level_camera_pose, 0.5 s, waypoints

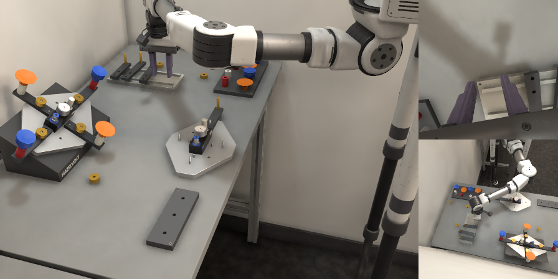R -146 639 1306, 1 100 0, -97 1 24, 36. Base. Camera 1573, 0 56 83, 100 1 0
R463660577501600500403501524036 B500500500

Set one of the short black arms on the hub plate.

R449662595500600500403500523036
